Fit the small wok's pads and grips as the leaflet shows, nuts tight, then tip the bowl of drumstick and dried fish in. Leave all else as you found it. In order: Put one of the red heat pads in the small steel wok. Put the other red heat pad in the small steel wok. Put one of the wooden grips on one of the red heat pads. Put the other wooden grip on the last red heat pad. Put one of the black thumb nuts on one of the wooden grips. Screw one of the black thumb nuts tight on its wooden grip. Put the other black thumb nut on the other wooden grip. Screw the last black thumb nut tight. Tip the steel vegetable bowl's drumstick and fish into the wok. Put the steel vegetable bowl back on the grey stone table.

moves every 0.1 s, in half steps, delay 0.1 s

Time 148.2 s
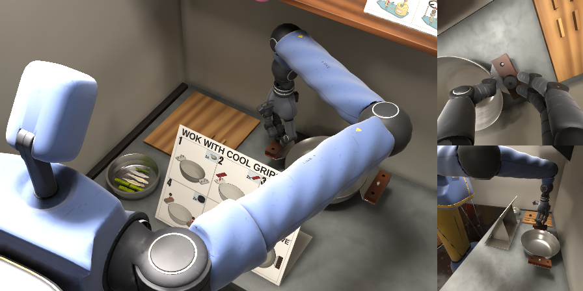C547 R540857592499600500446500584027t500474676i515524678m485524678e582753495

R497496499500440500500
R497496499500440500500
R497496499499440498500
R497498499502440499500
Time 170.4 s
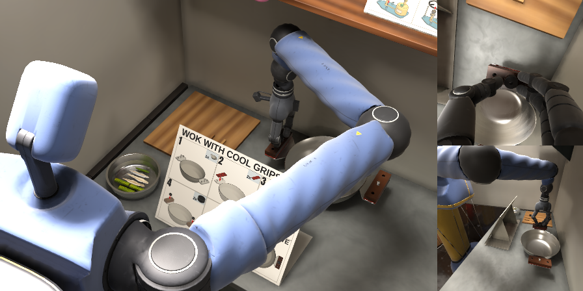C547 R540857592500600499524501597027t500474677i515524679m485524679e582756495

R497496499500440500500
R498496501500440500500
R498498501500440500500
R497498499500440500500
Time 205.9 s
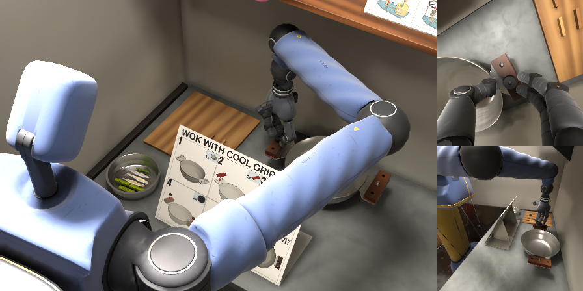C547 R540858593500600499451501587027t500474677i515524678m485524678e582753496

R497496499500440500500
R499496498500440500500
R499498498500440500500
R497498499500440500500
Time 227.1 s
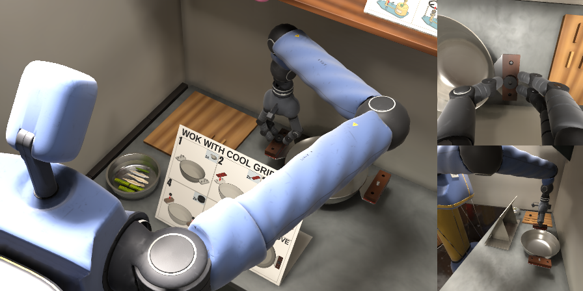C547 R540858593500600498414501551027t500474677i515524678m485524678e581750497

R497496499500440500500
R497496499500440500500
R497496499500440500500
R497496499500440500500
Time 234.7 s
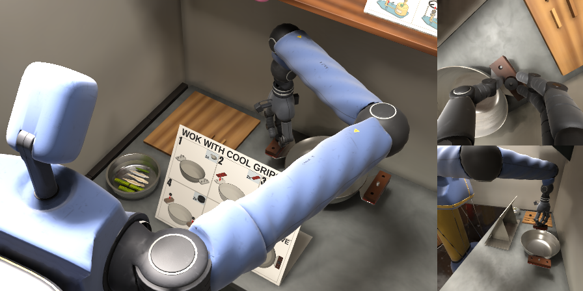C547 R540858593500600499471501596026t500475677i515521678m485526678e582754496

Ri500502500m500499500
hold
Ri500503501m500498500
R496496497500486500500
R495496498500462500500i500501500
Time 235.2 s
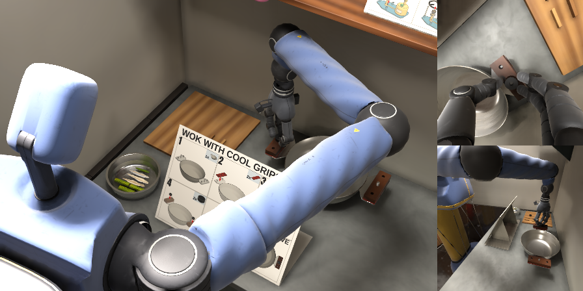C547 R541858592500600498469501595027t500475677i515523678m485525678e582754496

R496496500500446500500
R497496499500440500500
R498496501501440502500
R498496501501440502500
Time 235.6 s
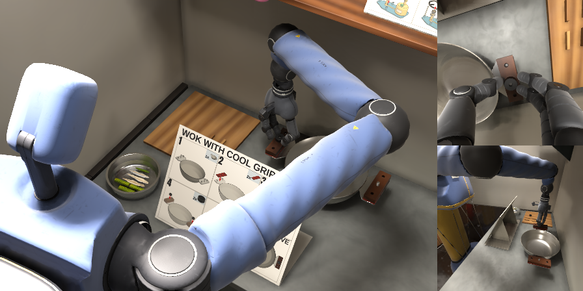C547 R540858592499600498430501571027t500475677i515524678m485525678e581752496

R497498499500440500500
R496498497500440500500
R497498499500440500500
R497496499502454499500
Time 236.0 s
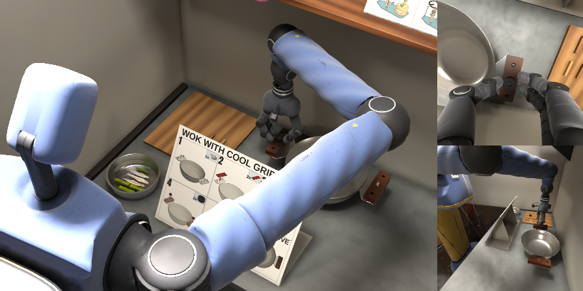C547 R540858592500600498405500532027t500474677i515524678m485525678e581750497

R496496500502478499500
hold
hold
hold
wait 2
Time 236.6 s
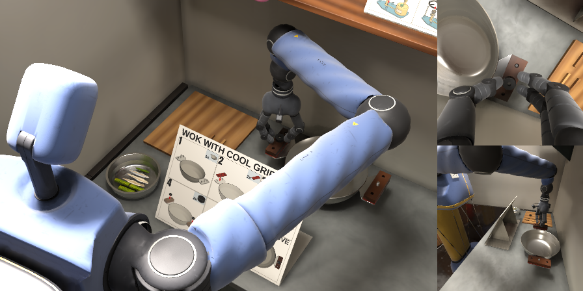C547 R540858593500600499403501523028t500474677i515524678m485525678e581749497

hold
Ri500496501m500494500
hold
Ri500495500m500494500
Ri500494500m500494500
Ri500494500m500494500
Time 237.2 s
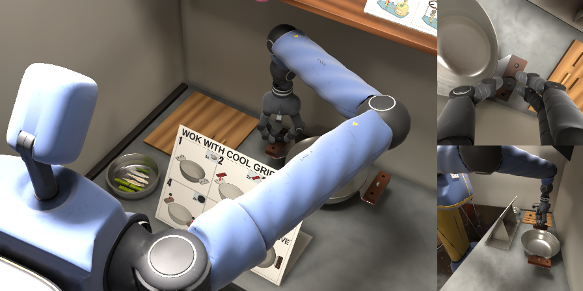C547 R540858593500600499403501523022t500474677i515519678m485518679e581749497

Ri500494500m500499500
Ri500494500m500500499
Ri500494500
Ri500494499
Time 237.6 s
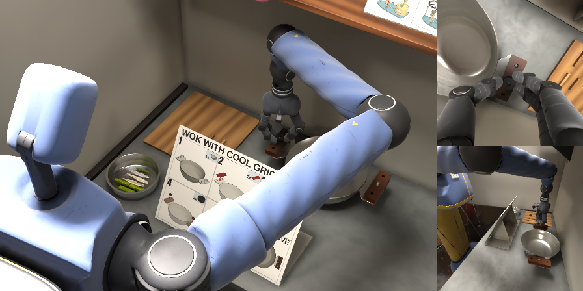C547 R540858593500600499403501523019t500474677i515513679m485518679e581749497

Rt500503499i500497498m500496499
Rt500506498i500496497m500494498
Rt500504499i500498498m500496499
Rt500504499i500497499m500496499
Rt500504499
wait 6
R499496498500504500500
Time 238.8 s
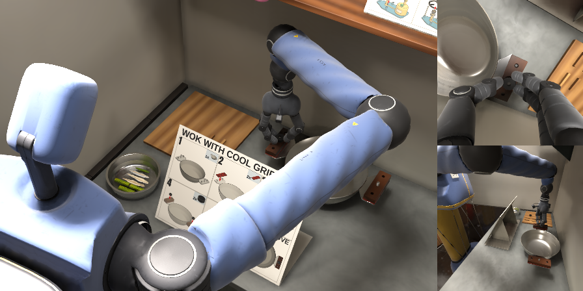C547 R540858593500600499403500523017t500475677i515512678m485517678e581749497

R497496499500514500500
R497496499500520500500
R497496499500522500500
R497498499500522500500
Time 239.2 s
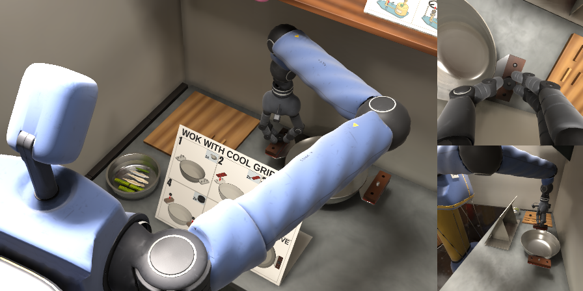C547 R540858593500600499406500535017t500475677i515511678m485517678e581750496

R497498499500520500500t500505498i500496498m500495498
R499496498499520498500t500506498m500494498
R499496498499522498500
R497496499500522500500m500493498
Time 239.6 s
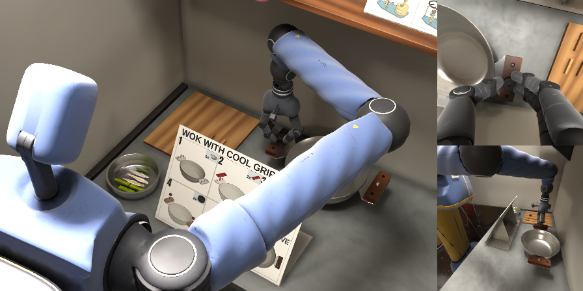C547 R540858593500600499412501548016t500475676i515510678m485518679e581751496

R497496499500518500500
R499496498500512500500i500498499
R497496499500510500500
R497498499500508500500
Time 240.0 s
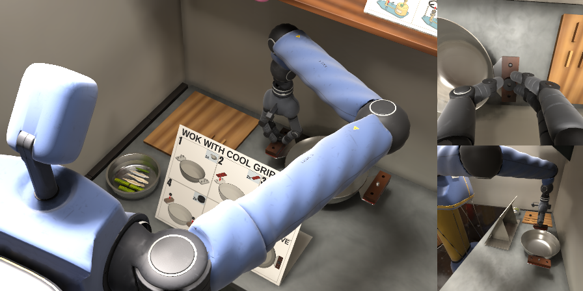C547 R540858593499600499419500559016t500476676i515509677m485518679e582753496

R497498499499508498500m500491497
R499496498499508498500
R497496499500506500500
R497496499500508500500i500499500m500492497
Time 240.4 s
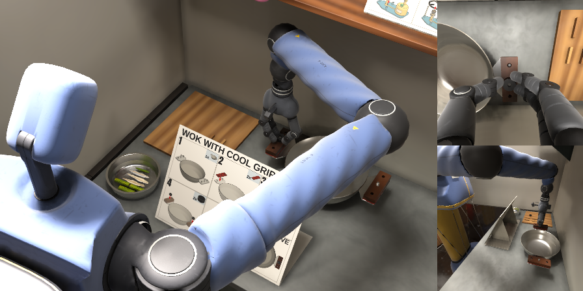C547 R540858593500600498422501562015t500476676i515509677m485518679e581753497

R497496499502508499500
R497498499500496500500m500491497
hold
hold
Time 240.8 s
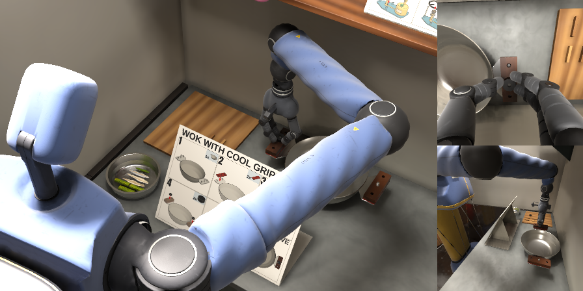C547 R540858593499600498422500562015t500476676i515509677m485518679e581753497

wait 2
Rt500502499i500501500m500495498
Rt500499500i500499500m500499500
Rt500499500i500502500m500502500
Rt500498500i500503500m500503500
Rt500496500i500505500m500504500
hold
Rt500499500i500510500m500504499
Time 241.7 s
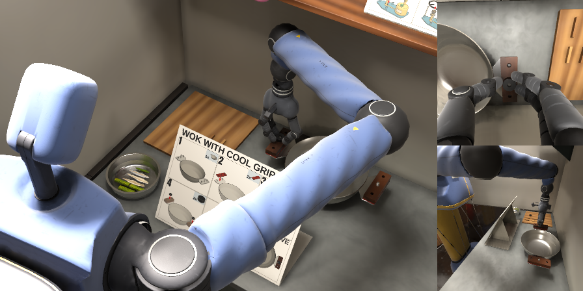C547 R540858593499600498422501562023t500472676i515512677m485522679e581753497

Rt500502500i500511500
Rt500503500m500501499
Ri500505501
hold
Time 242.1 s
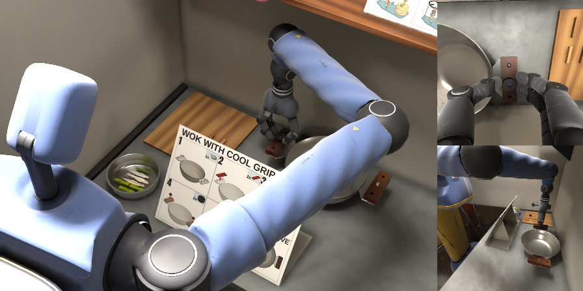C547 R540858593499600498422501562028t500473676i515522677m485525678e581753497

hold
R497496499500490500500
R497496499500474500500
R499496498500464500500
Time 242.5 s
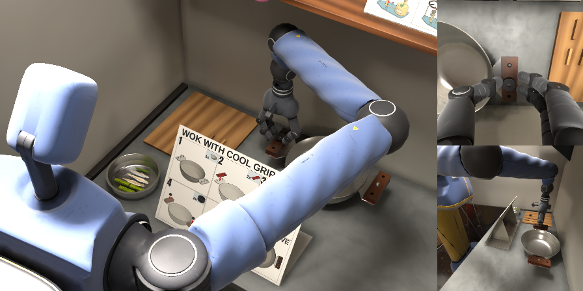C547 R540858593499600498418501558028t500474676i515524678m485524678e581753497

R499498498500462500500
R499498498500460500500t500501500
R497498499500460500500
R497496499500470500500
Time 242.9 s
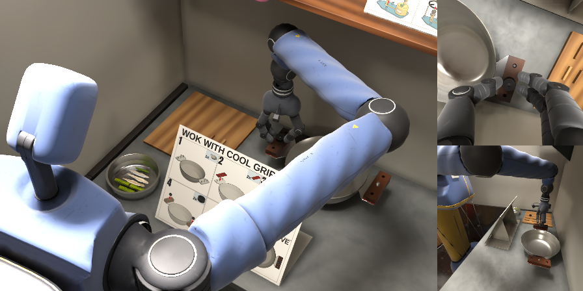C547 R540858593500600498405500531028t500474676i515524678m485524678e581752497

R497496499
hold
R497498499500500500500
Rt500502500
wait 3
Rt500501500i500495500m500496500
hold
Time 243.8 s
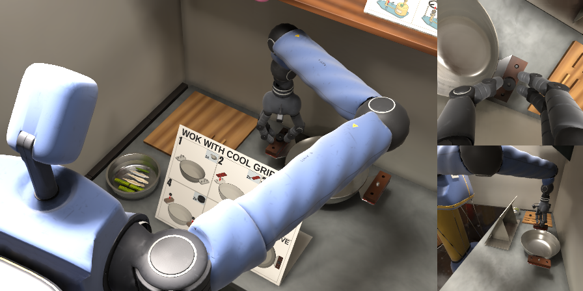C547 R540858593500600498402500522027t500474677i515524678m485524678e581751497

Ri500495500m500496500
Rt500501500i500495500m500496500
Ri500495500m500496500
Ri500495500m500496501
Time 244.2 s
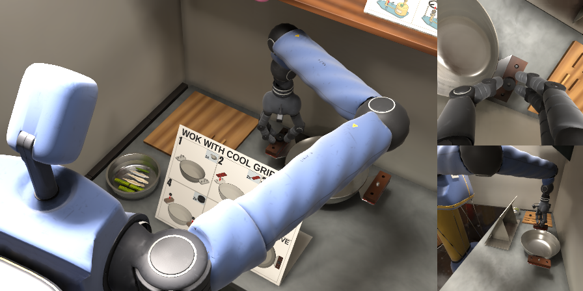C547 R540858593500600498402500522023t500474677i515519678m485520678e581751497

Ri500495500m500501500
Ri500495500m500501500
Ri500495500
Ri500494500
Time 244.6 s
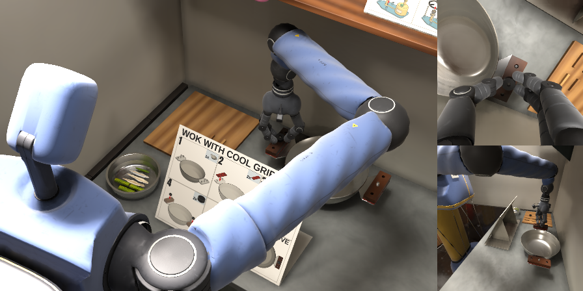C547 R540858593500600498402500522019t500474677i515513678m485519678e581751497

Rt500504499i500498499m500497499
Rt500508497i500496497m500494498
Rt500509497i500496497m500494498
Rt500509497m500494498
Rt500509497i500495498m500493498
hold
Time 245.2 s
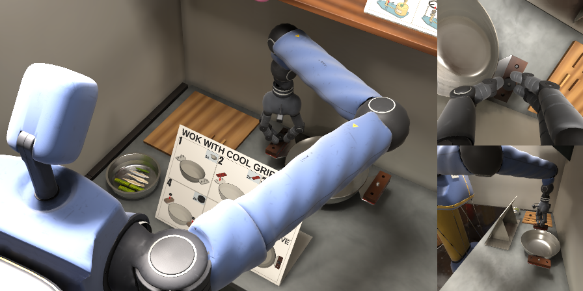C547 R540858593500600498402500522015t500476676i515509677m485518678e581751497

Rt500509497
R497496499
Rt500510497
Rt500509497
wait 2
R497496499500504500500
R497496499500514500500
R497496499500520500500
R497496499502520499500
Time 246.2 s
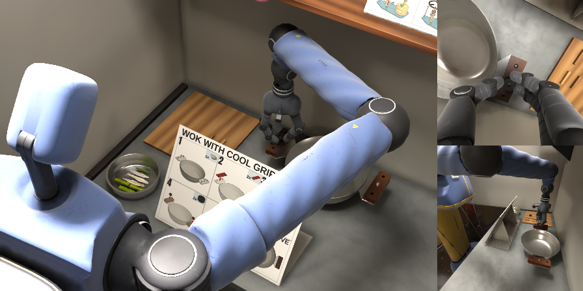C547 R540858593499600498404500528015t500476676i515509677m485518678e581751497

R497496499502520499500t500510497i500495498m500492497
R497496499499522498500t500512496i500494498m500491497
R497496499499520498500t500513495i500494497m500490496
R497496499500500500500
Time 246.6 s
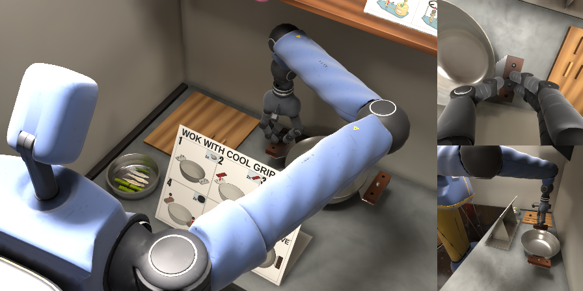C547 R540858593500600498410501543014t500476676i515508677m485518678e581753496

Rm500489496
Rt500513496
R497496499
hold
Rt500512496i500494498
Rt500506498i500497499m500495498
Rt500499500i500501500m500501500
Rt500498500i500502500m500502500
Rt500497500i500503500m500502500
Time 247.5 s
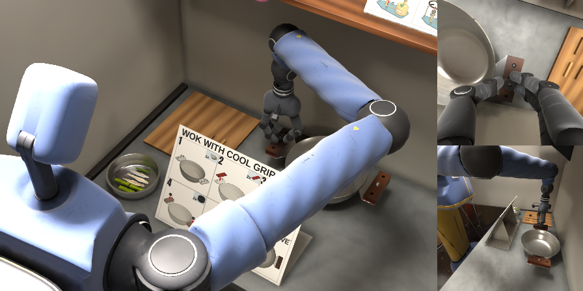C547 R540858592499600498409500541017t500475677i515509677m485520678e581753496

Rt500497500i500504500m500503500
Rt500497500i500504500m500503500
Rt500500499i500505500m500503500
Rt500503500
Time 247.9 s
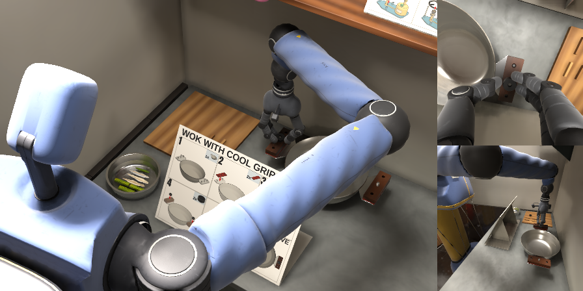C547 R540858593499600498409500541023t500472677i515512677m485523678e581753496

Rt500503500i500503500
Ri500505501
Ri500507501
hold
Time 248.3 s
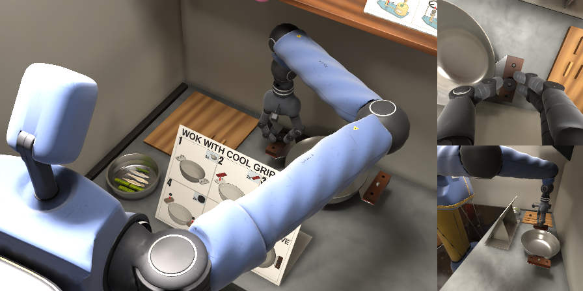C547 R540858593499600498409500541024t500475676i515518677m485524678e581753496

hold
hold
R497498499e499494503
R498498501e499486503
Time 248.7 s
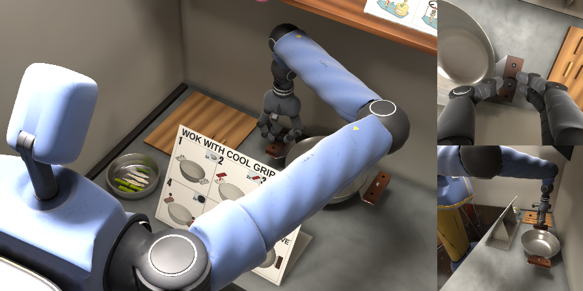C547 R540858593499600498409500541026t500475676i515521678m485524678e581752496

R501498502502500499500e498484501
R501498502e500484500
R501498502502498499500e500486500
R501498502i500502500e496486505
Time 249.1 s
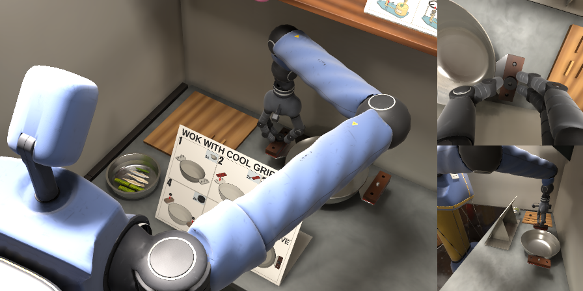C547 R541858593500600499409500541025t500475676i515521678m485524678e581749496

hold
Ri500503500
Rt500499500
hold
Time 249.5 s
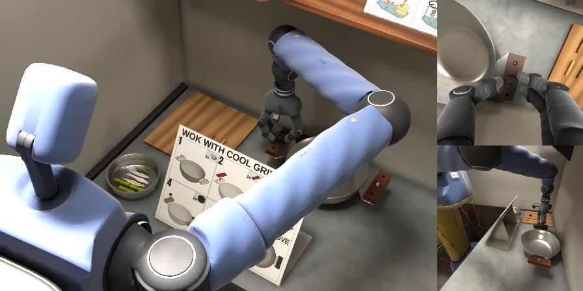C547 R541858593500600500408500540027t500475676i515523677m485524678e581746497

Rt500504500i500497501m500496500
Rm500495500
Rt500505500i500496500m500495500
Rt500499500i500495500m500495500
Rt500499500i500495500m500495500
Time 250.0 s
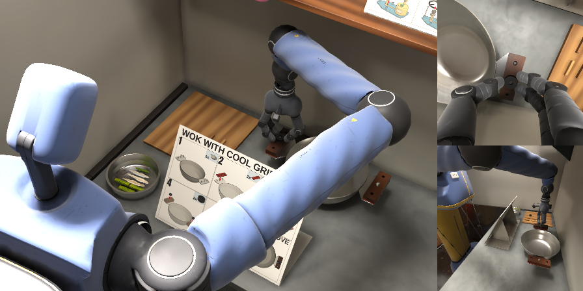C547 R541858593500600500409500540021t500478677i515521678m485520678e581746497

Ri500495500m500499500
Rt500503499i500498499m500498499
Rt500509497i500495498m500494498
Rt500515495i500491496m500489496
Rt500516494i500489495m500488495
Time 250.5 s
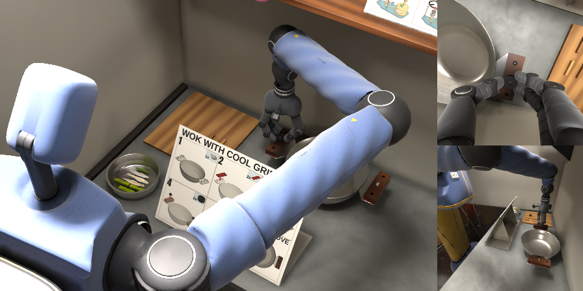C547 R541858594500600500408500540017t500478676i515518678m485518678e581746497

Ri500488495m500488495
hold
Ri500489496m500488496
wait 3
R497496499500504500500e496496505
R497496499500506500500e494488506
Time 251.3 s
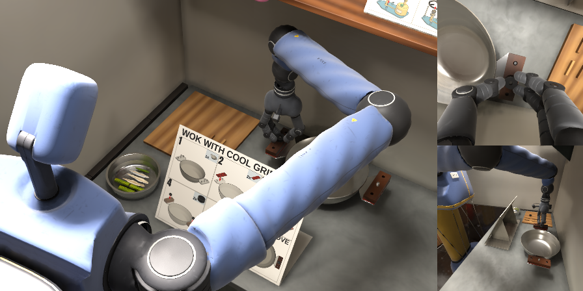C547 R541858593500600500408500540015t500479676i515517677m485517678e581746497

R497496499500506500500e494486506
R497496499500506500500e494488506
R497496499500508500500e494488506
R497498499500508500500e494490506
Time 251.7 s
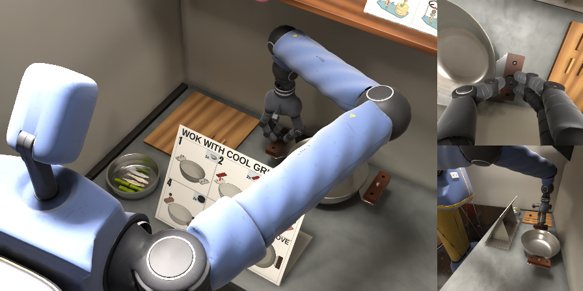C547 R541858593500600500411500545015t500479676i515517677m485517678e580742497

R497498499500508500500e494490506
R497498499502508499500e494490506
Re494490506
R497498499500504500500
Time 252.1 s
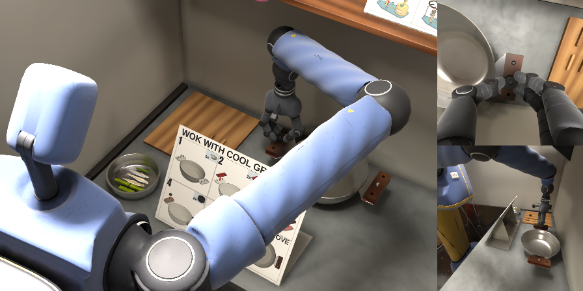C547 R541858593500600500413500549015t500479676i515517677m485517678e579738497

hold
R497498499500504500500
Re496500505
R496498497500504500500
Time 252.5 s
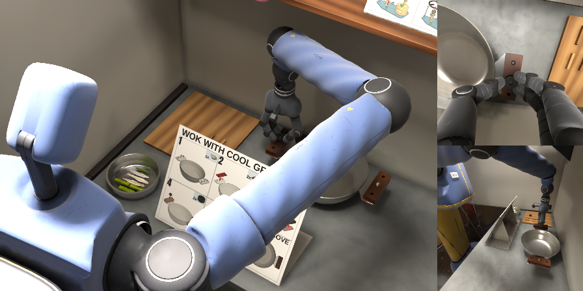C547 R541858594500600500414500551015t500479676i515516677m485517678e579738497

hold
R497498499499504498500e494494506
Re491496509
R497498499500504500500
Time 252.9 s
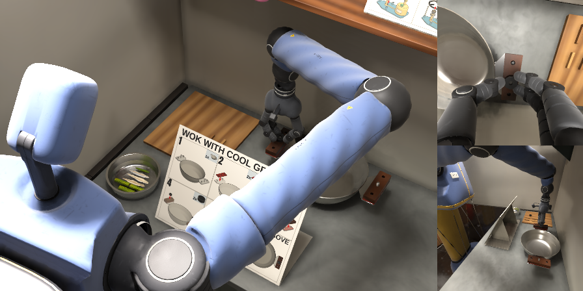C547 R541858594500600500415500552015t500479676i515516677m485517678e578736498

R496498497500506500500e496500505
Re494496506
R497498499500504500500
hold
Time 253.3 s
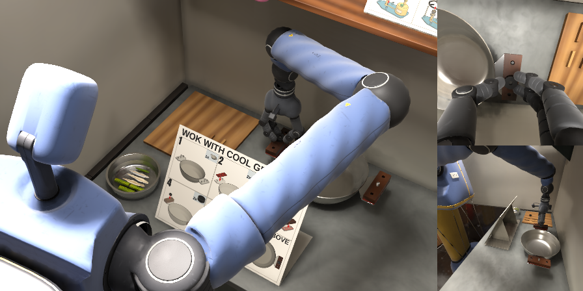C547 R541858593500600500415500553015t500479676i515516677m485517678e578735498

R497496499500500500500
hold
hold
hold
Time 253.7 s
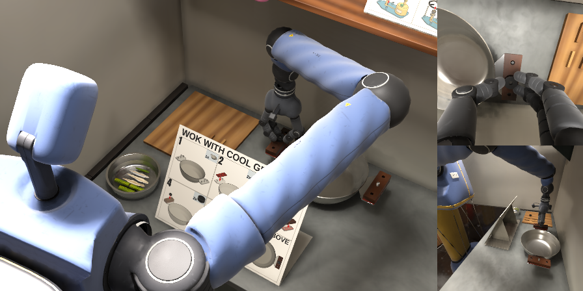C547 R541858593500600500415500553015t500479676i515516677m485517678e578735498

hold
R497498499500504500500t500518493i500488496m500485494
R497498499500506500500t500520491i500487495m500483493
R497498499500506500500i500486495
R497496499499508498500
R497496499499508498500
